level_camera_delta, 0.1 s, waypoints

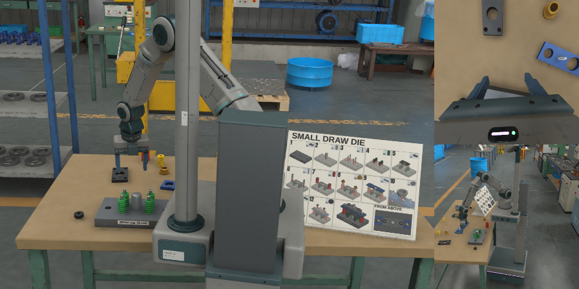R -268 699 1523, -4 99 16, 96 0 27, 79. Base. Camera 809, 1 37 93, 100 -3 0

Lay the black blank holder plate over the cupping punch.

R471516570501506500500 B500500500
